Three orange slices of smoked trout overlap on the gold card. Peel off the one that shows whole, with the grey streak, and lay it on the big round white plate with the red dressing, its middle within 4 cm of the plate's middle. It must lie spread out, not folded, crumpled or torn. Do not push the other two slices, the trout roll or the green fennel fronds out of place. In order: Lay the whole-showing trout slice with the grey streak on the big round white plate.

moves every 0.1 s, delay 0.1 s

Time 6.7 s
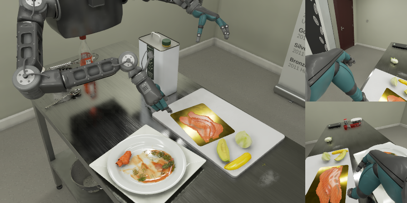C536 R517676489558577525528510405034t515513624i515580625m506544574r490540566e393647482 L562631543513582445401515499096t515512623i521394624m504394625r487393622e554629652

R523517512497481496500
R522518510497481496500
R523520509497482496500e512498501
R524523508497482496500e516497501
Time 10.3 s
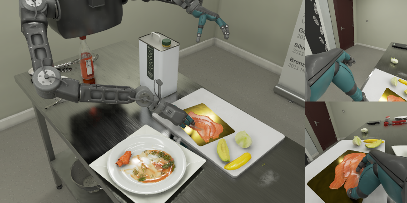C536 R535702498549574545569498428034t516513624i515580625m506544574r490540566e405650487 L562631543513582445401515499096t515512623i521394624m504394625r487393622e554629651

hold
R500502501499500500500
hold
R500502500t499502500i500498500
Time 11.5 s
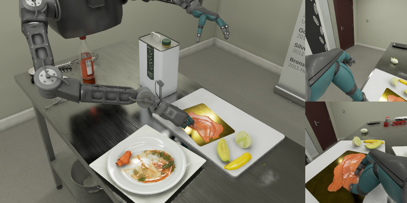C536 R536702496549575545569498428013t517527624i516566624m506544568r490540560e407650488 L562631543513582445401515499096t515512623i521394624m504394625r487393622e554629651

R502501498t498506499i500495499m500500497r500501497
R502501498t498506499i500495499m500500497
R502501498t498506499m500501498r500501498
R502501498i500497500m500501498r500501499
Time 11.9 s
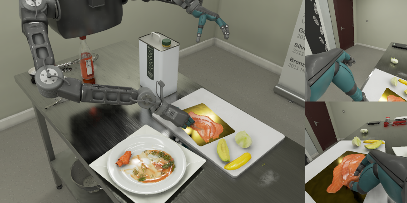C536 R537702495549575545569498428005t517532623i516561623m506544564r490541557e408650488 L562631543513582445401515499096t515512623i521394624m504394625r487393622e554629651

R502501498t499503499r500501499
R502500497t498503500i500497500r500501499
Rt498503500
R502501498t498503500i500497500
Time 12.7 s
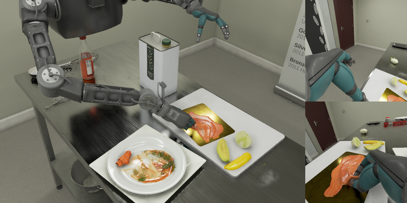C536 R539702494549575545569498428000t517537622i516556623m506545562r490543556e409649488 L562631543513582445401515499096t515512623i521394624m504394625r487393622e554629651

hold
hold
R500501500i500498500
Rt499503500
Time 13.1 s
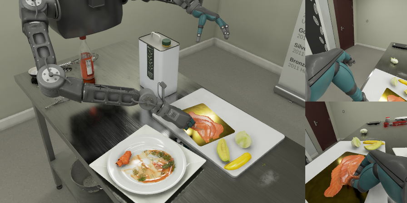C536 R539703494549575545569498428000t517538622i516556624m506545562r490543556e409649488 L562631543513582445401515499096t515512623i521394624m504394625r487393622e554629651

hold
Ri501497499
Rt499504499i501496499
hold
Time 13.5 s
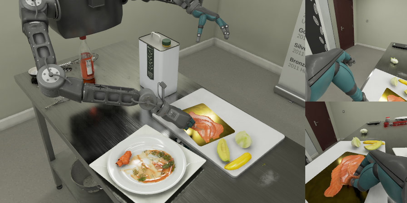C536 R539702494549575545569498428000t517539623i517555624m506545562r490543556e409649488 L562631543513582445401515499096t515512623i521394624m504394625r487393622e554629651

R500498500
R500495499
R501491498t499502499i500498499
R502487497t499500500i499500500m500500502r500500501
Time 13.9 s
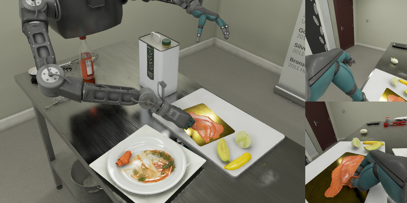C536 R539701493549575545569498428000t517539623i517555624m506545562r490543556e409648487 L562631543513582445401515499096t515512623i521394624m504394625r487393622e554629651

R503484496t499499500m500500503r500499502
R503481494500500499500m500500504r500499503
R504478492499500499500r500499503
R505476490499500498500m500500502
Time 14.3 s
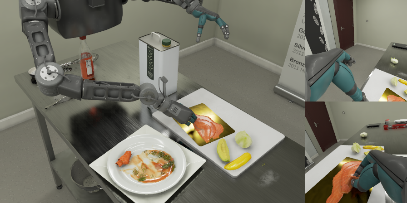C536 R540693491550574544569497428000t516538623i516555624m506544566r490542559e409645485 L562631543513582445401515499096t515512623i521394624m504394625r487393622e554629651

R506473489498500498500
R506471487497500498500r500500501e502485493
R507468487497500497500e503483492
R506467487498500497500m500500501
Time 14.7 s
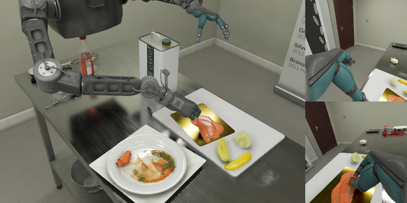C536 R543680485553574542569492428000t516538623i516555624m506544567r490542560e410639482 L562631543513582445401515499096t515512623i521394624m504394625r487393622e554629652

R505467488498500497500
R504467490498500498500
R503469492498500498500
R501472495
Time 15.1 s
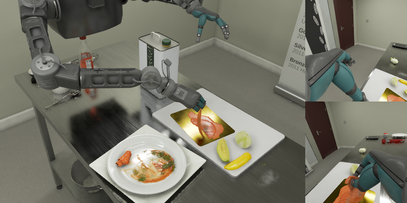C536 R545666481555573540568487428000t516538623i516555624m506544568r490542560e410633480 L562631543513582445401515499096t515512623i521394624m504394625r487393622e554629651

R500476497499500499500e499487495
R500478498
R499483499
R499492500
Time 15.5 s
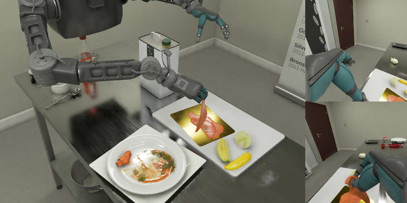C536 R545657480556573539568486428000t516538623i516555624m506544568r490542560e410629478 L562631543513582445401515499096t515512623i521394624m504394625r487393622e554629651

hold
hold
hold
hold
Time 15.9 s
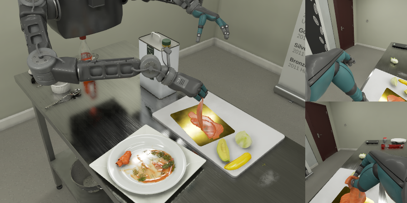C536 R545657480556573539568486428000t516538623i516555624m506544568r490542560e410628478 L562631543513582445401515499096t515512623i521394624m504394625r487393622e554629651

hold
hold
hold
hold
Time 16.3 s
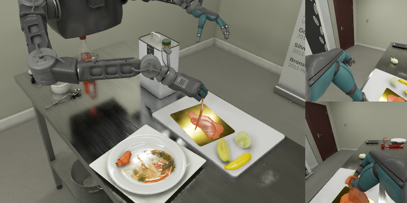C536 R545657480556573539568486428000t516538623i516555624m506544568r490542560e410628478 L562631543513582445401515499096t515512623i521394624m504394625r487393622e554629651

hold
hold
hold
hold
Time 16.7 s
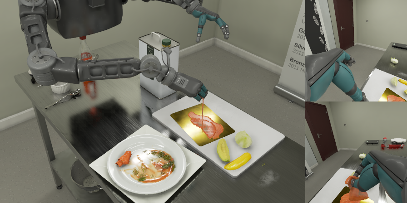C536 R545657480556573539568486428000t516538623i516555624m506544568r490542560e410628478 L562631543513582445401515499096t515512623i521394624m504394625r487393622e554629651

hold
hold
hold
hold
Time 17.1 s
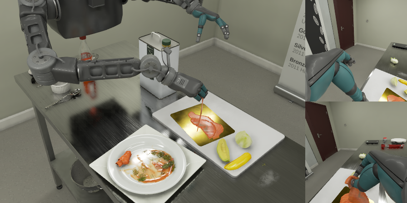C536 R545657480556573539568486428000t516538623i516555624m506544568r490542560e410628478 L562631543513582445401515499096t515512623i521394624m504394625r487393622e554629651

hold
hold
hold
hold
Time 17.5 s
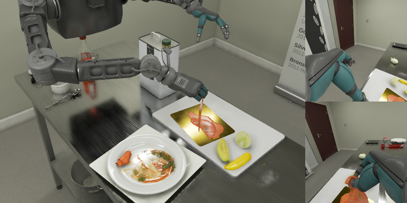C536 R545657480556573539568486428000t516538623i516555624m506544568r490542560e410628478 L562631543513582445401515499096t515512623i521394624m504394625r487393622e554629651

hold
hold
hold
hold
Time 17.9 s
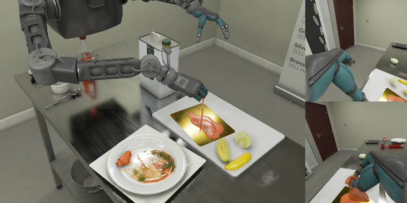C536 R545657480556573539568486428000t516538623i516555624m506544568r490542560e410628478 L562631543513582445401515499096t515512623i521394624m504394625r487393622e554629651

hold
hold
hold
hold
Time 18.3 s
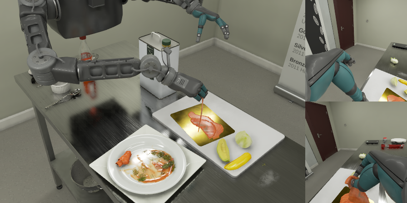C536 R545657480556573539568486428000t516538623i516555624m506544568r490542560e410628478 L562631543513582445401515499096t515512623i521394624m504394625r487393622e554629651

hold
hold
hold
hold
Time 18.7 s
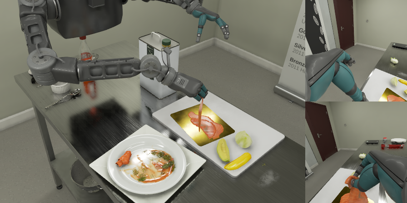C536 R545657480556573539568486428000t516538623i516555624m506544568r490542560e410628478 L562631543513582445401515499096t515512623i521394624m504394625r487393622e554629651

hold
hold
hold
hold
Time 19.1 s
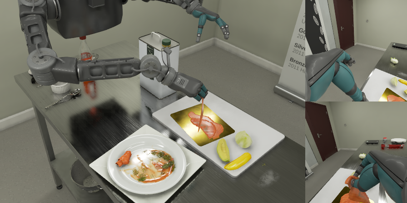C536 R545657480556573539568486428000t516538623i516555624m506544568r490542560e410628478 L562631543513582445401515499096t515512623i521394624m504394625r487393622e554629651

hold
hold
hold
hold
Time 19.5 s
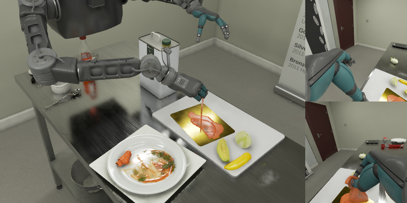C536 R545657480556573539568486428000t516538623i516555624m506544568r490542560e410628478 L562631543513582445401515499096t515512623i521394624m504394625r487393622e554629651

hold
hold
hold
hold
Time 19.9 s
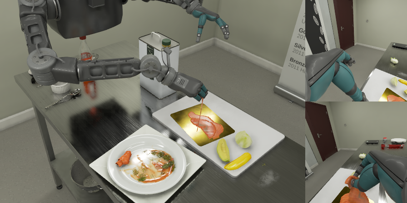C536 R545657480556573539568486428000t516538623i516555624m506544568r490542560e410628478 L562631543513582445401515499096t515512623i521394624m504394625r487393622e554629651

hold
hold
hold
hold
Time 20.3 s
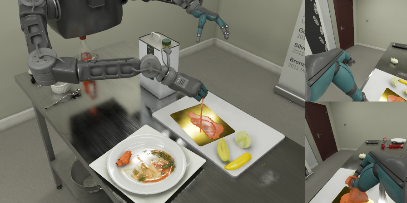C536 R545657480556573539568486428000t516538623i516555624m506544568r490542560e410628478 L562631543513582445401515499096t515512623i521394624m504394625r487393622e554629651

hold
hold
hold
hold
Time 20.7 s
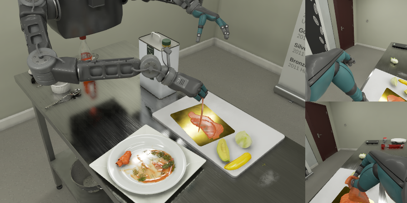C536 R545657480556573539568486428000t516538623i516555624m506544568r490542560e410628478 L562631543513582445401515499096t515512623i521394624m504394625r487393622e554629651

R497498494
R494496488500501500500
R491494481500503500500
R489493478500504499500
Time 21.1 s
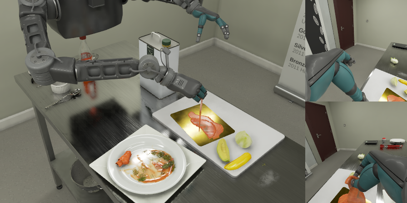C536 R542655475557573538567486427000t516538623i516555624m506544568r490542560e408628477 L562631543513582445401515499096t515512623i521394624m504394625r487393622e554629651

R487493473500505499500
R484494469500507499500
R482494464500510499500e483497495
R479494460500512498500e482498495
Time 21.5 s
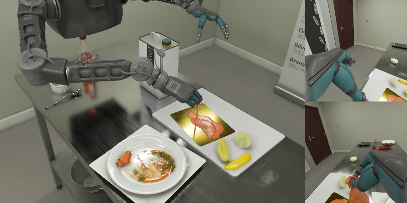C536 R536652462561572531559485420000t516538623i516555624m506544568r490542560e402627475 L562631543513582445401515499096t515512623i521394624m504394625r487393622e554629652

R478495457500514498500e483500496
R477497456500515498500
R478499456500515498500
R478501456500514498500
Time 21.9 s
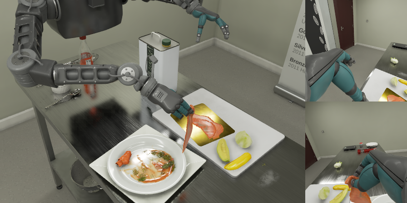C536 R527651442569570517540483410000t516538623i516555624m506544568r490542560e395628474 L562631543513582445401515499096t515512623i521394624m504394625r487393622e554629652

R479503459500513498500
R481504462500511498500e492503500
R484506468500508499500e495500499
R487507472499506499500e496501500
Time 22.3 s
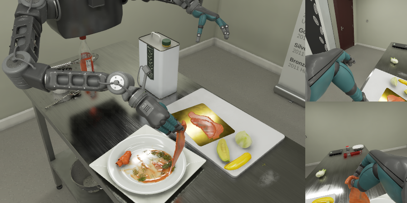C536 R519652426572569506524483405000t516538623i516555624m506544568r490542560e391629474 L562631543513582445401515499096t515512623i521394624m504394625r487393622e554629651

R489508477e497501500
R491509482
R493508486500501500500
R496507491
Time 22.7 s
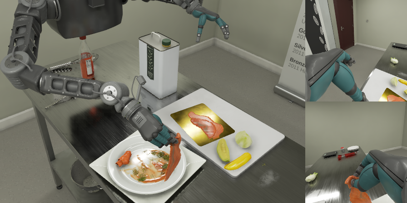C536 R515656417573568504521482404000t516538623i516555624m506544568r490542560e390629474 L562631543513582445401515499096t515512623i521394624m504394625r487393622e554629651

R498504496
R500501499
hold
hold
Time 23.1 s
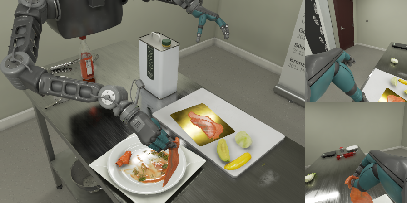C536 R514657416573568503521482404000t516538623i516555624m506544568r490542560e390630474 L562631543513582445401515499096t515512623i521394624m504394625r487393622e554629651

hold
hold
hold
hold
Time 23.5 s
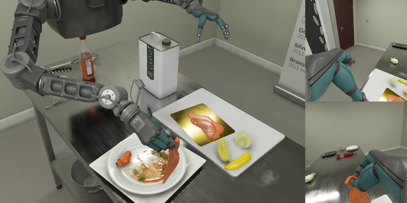C536 R514657416573568503521482404000t516538623i516555624m506544568r490542560e390630474 L562631543513582445401515499096t515512623i521394624m504394625r487393622e554629651

hold
hold
hold
hold
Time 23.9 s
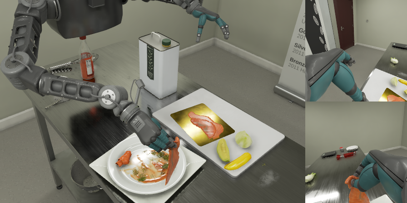C536 R514657416573568503521482404000t516538623i516555624m506544568r490542560e390630474 L562631543513582445401515499096t515512623i521394624m504394625r487393622e554629651

hold
hold
hold
hold
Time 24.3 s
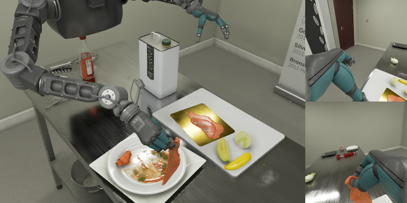C536 R514657416573568503521482404000t516538623i516555624m506544568r490542560e390630474 L562631543513582445401515499096t515512623i521394624m504394625r487393622e554629651

hold
hold
hold
hold
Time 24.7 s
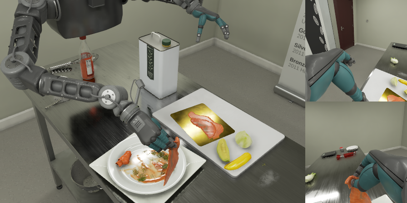C536 R514657416573568503521482404000t516538623i516555624m506544568r490542560e390630474 L562631543513582445401515499096t515512623i521394624m504394625r487393622e554629651

hold
hold
hold
hold
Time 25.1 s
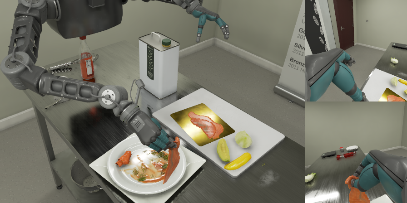C536 R514657416573568503521482404000t516538623i516555624m506544568r490542560e390630474 L562631543513582445401515499096t515512623i521394624m504394625r487393622e554629651

hold
hold
hold
hold
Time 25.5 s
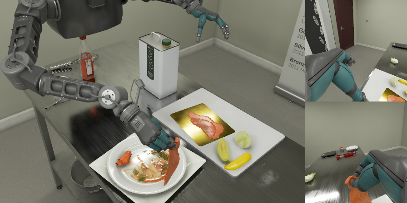C536 R514657416573568503521482404000t516538623i516555624m506544568r490542560e390630474 L562631543513582445401515499096t515512623i521394624m504394625r487393622e554629651

hold
hold
hold
hold
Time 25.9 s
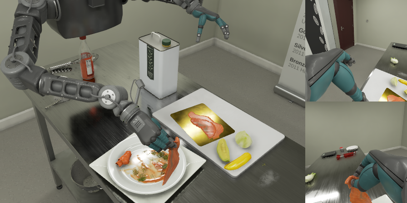C536 R514657416573568503521482404000t516538623i516555624m506544568r490542560e390630474 L562631543513582445401515499096t515512623i521394624m504394625r487393622e554629651

hold
hold
hold
hold
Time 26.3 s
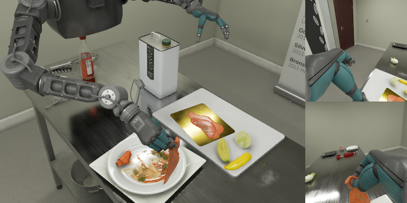C536 R514657416573568503521482404000t516538623i516555624m506544568r490542560e390630474 L562631543513582445401515499096t515512623i521394624m504394625r487393622e554629651

hold
hold
hold
hold
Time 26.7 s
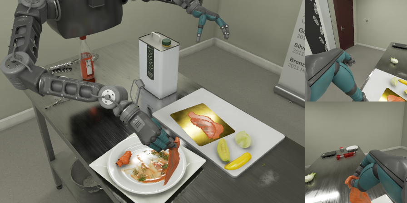C536 R514657416573568503521482404000t516538623i516555624m506544568r490542560e390630474 L562631543513582445401515499096t515512623i521394624m504394625r487393622e554629651

hold
hold
hold
hold
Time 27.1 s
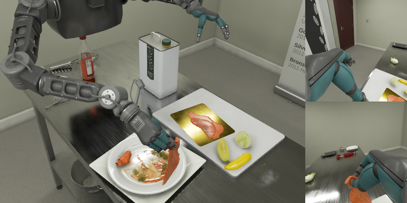C536 R514657416573568503521482404000t516538623i516555624m506544568r490542560e390630474 L562631543513582445401515499096t515512623i521394624m504394625r487393622e554629651

hold
hold
hold
hold
